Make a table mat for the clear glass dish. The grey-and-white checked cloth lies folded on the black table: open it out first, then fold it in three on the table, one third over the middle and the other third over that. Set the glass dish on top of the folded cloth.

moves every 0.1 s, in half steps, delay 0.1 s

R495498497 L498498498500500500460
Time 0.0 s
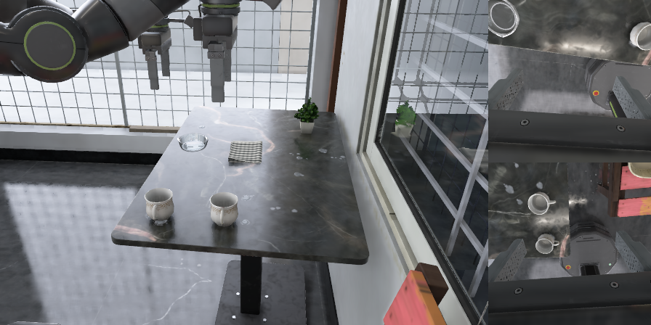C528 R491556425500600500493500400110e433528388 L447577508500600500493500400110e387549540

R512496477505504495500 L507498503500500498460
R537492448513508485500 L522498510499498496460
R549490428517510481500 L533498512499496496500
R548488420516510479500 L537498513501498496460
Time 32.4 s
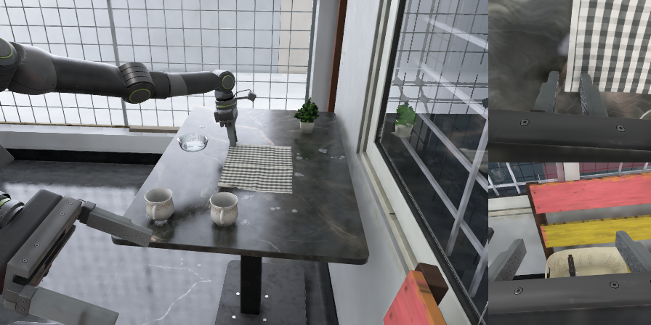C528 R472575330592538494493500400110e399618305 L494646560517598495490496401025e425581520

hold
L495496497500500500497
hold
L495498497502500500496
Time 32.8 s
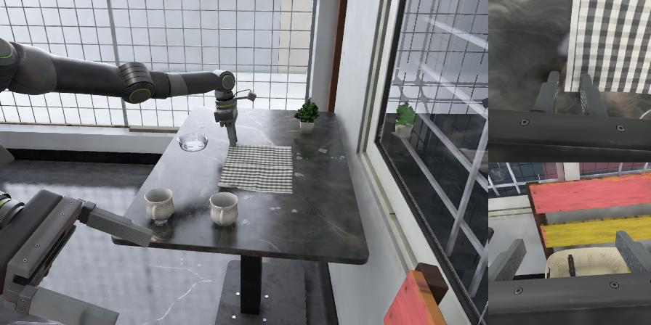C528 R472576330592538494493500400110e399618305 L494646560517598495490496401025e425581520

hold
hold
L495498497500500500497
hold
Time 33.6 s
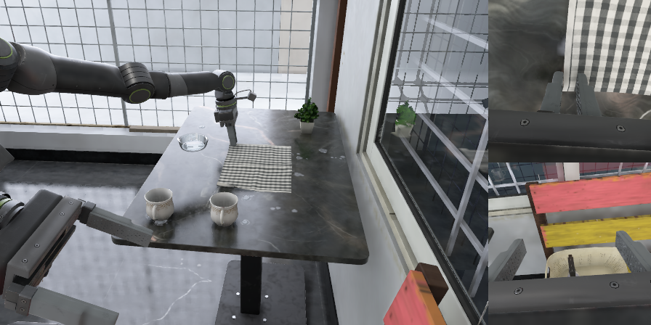C528 R472575330592538494493500400110e399618305 L494646560517598495490497401015e425581520

L495498497500500500497
hold
L497498496500500498497
hold
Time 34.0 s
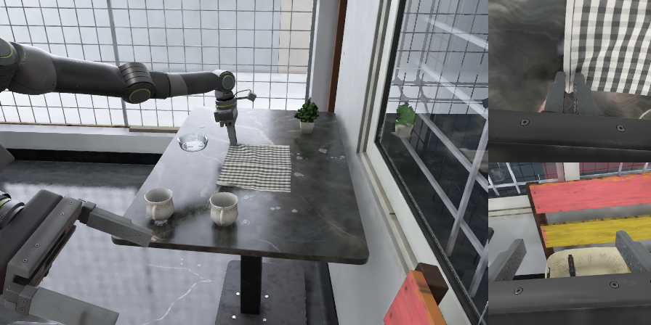C528 R472576330592538494493500400110e399618305 L494646560517598495490496401005e425581520

L495498497502500500497
hold
hold
hold
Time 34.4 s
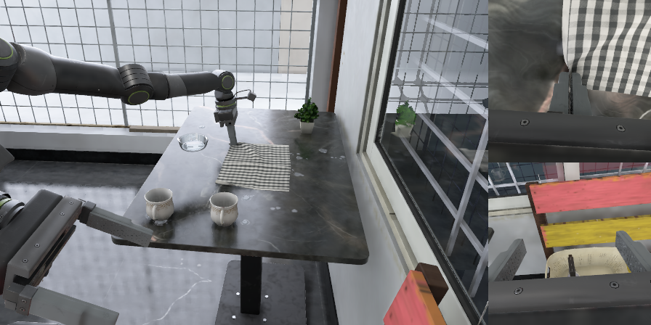C528 R472575330592538494493500400110e399618305 L494646560517598495490497401002e424582521

hold
L502490487508492499500
L503484475518486499500
L502482467522484500500
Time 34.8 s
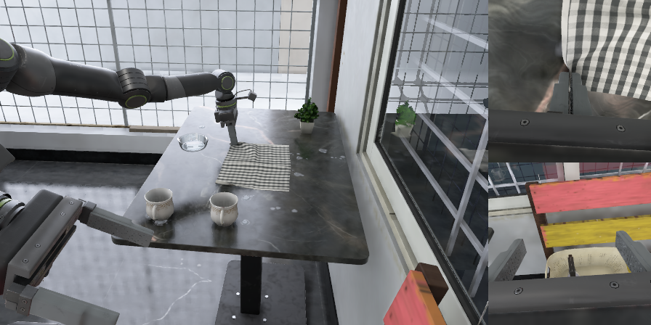C528 R472576330592538494493500400110e399618305 L494645558517598501494502400002e422585522

L505478462524482499500
L507480460526480499500
L509484460527480501500
L509486462527478503500
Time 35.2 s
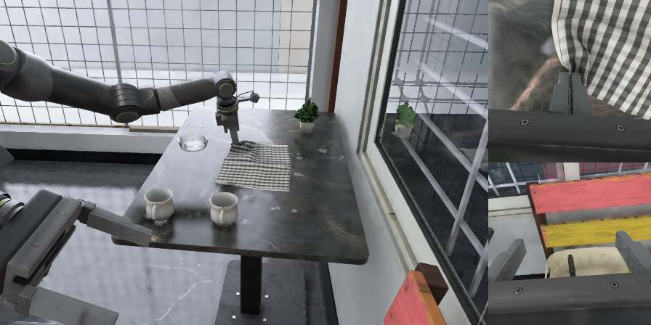C528 R472575330592538494493500400110e399618305 L496642551517597519507518402002e416596520

L509490460527476503500
L508492456525476503500
L509494451521478504500
L511496449517478505500
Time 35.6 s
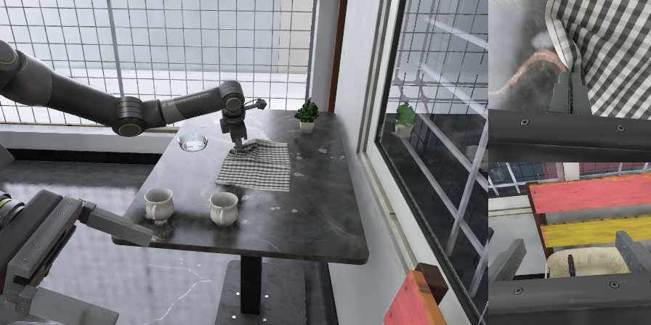C528 R472576330592538494493500400110e399618305 L498640541508590542524539411002e421602510

L512496445513480504500
L512496443509484502500
L512496443504490501500
L506494444
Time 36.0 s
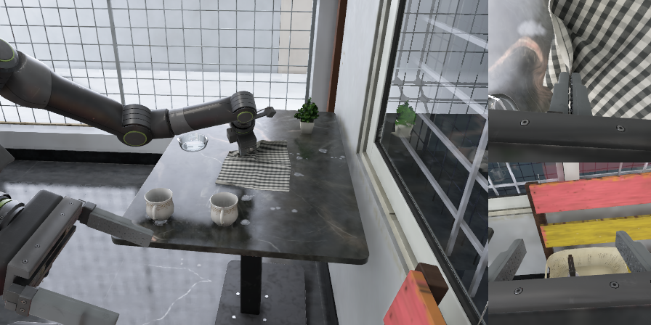C528 R472576330592538494493500400110e400618305 L501639529499587550535547419002e428603498

L491492451500506500500
L473482464500514500500
L457460488498522500500
L450448505500528498500
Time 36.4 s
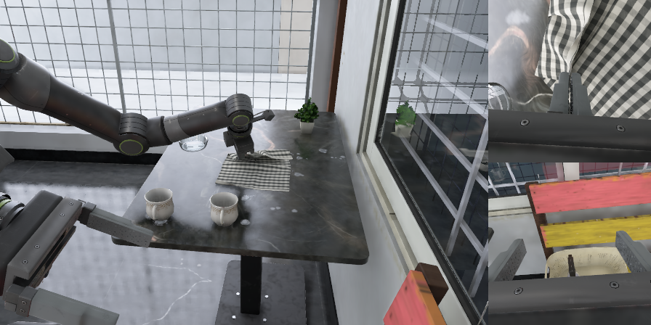C528 R472576330592538494493500400110e399618305 L500637520502586551531548418002e427607493

L453450519503532495500
L458468516503532495500
L467498496500532502500
L477526476498528509500
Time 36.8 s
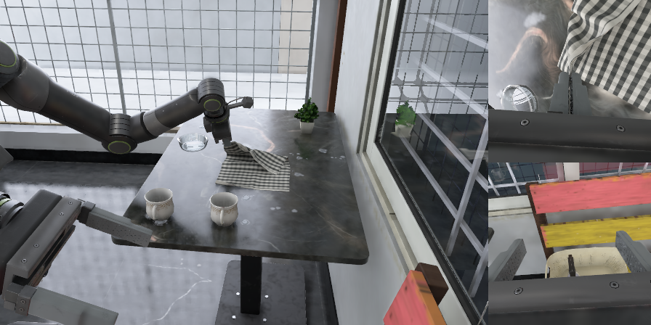C528 R472575330592538494493500400110e399618305 L489628522518585549510548413002e415612505

L487550466497522507500
L494560467500518502500
L496556478500514500500
L496540491500508498500
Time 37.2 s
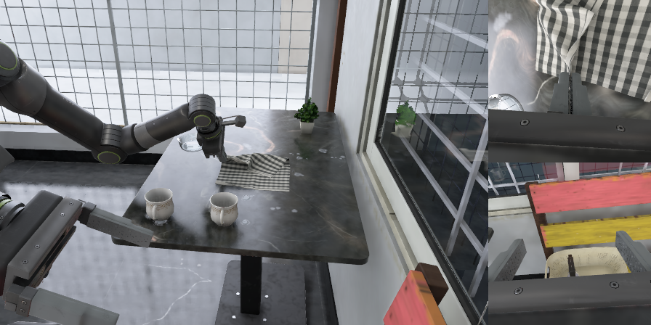C528 R472576330592538494493500400110e399618305 L487638516521587545495547412002e409619502

L497520496
L498504498
hold
hold
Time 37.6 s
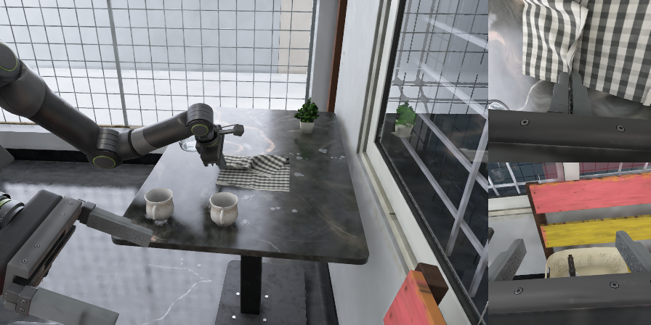C528 R472576330592538494493500400110e399618305 L486643515523586545492547412002e406622500

hold
L498498500500500500524
hold
hold
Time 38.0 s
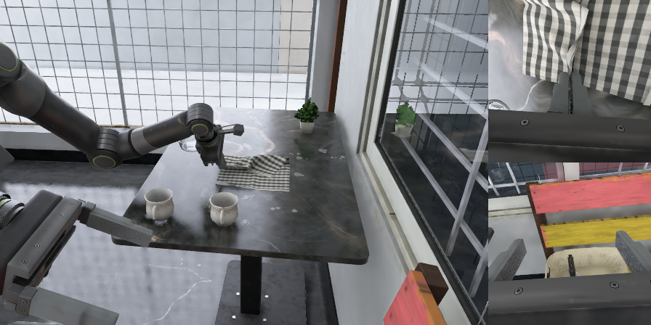C528 R472576330592538494493500400110e399618305 L486643515523586545492547412003e406622501

hold
hold
hold
L500496498
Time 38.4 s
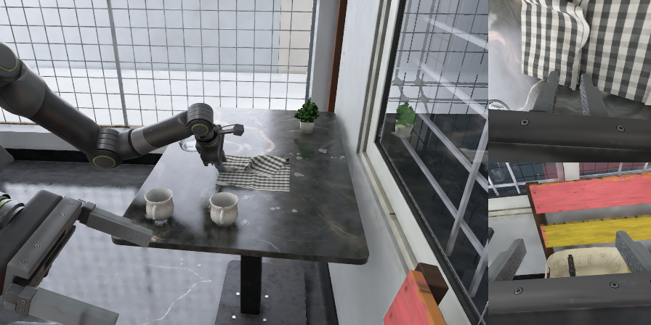C528 R472576330592538494493500400110e399618305 L486643515523586545492547412026e406622501

L501474494496504501500
L502448489492508501500
L518442486487512505500
L540452486479518506500
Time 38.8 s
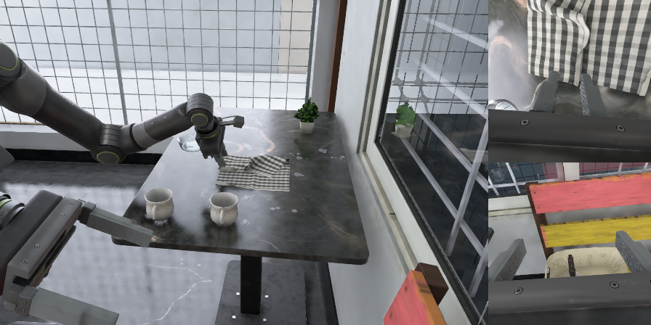C528 R472576330592538494493500400110e399618305 L487638514524588541489545411026e408619503

L553468490475520507500
L557480491475522507500
L561488490475522507500
L563492490474522505500
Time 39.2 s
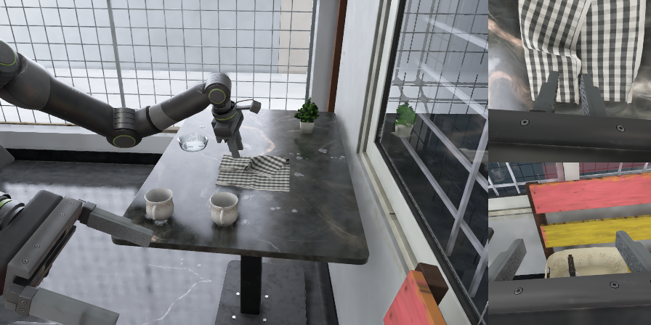C528 R472576330592538494493500400110e399618305 L500630511523595519472525408026e418608506

L568500491474522505500
L571510491474520505500
L563520490480516504500
L549528491486512503500
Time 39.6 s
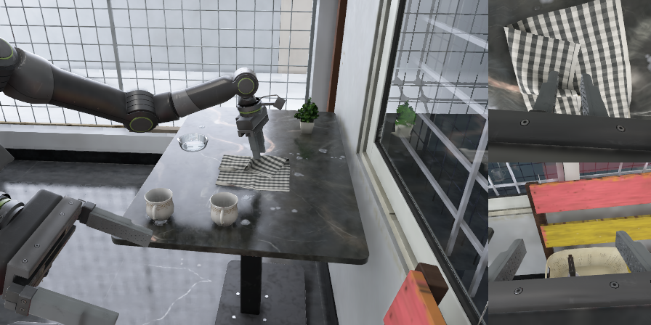C528 R472576330592538494493500400110e399618305 L515632509520598496457505410026e431595502

L535528493492508501500
L518516497
L502504498
hold
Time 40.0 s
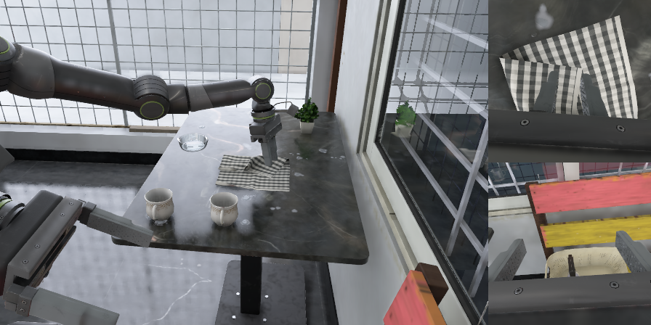C528 R472576330592538494493500400110e399618305 L522636508518598490452500412026e441583496

hold
hold
hold
L493498497
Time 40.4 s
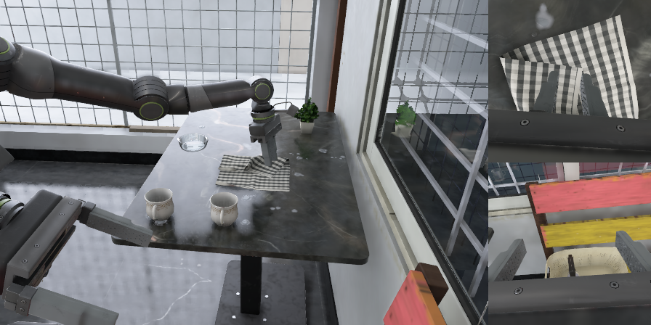C528 R472576330592538494493500400110e399618305 L522637508518598491452500412026e440584496

hold
hold
hold
L495514493498500500500
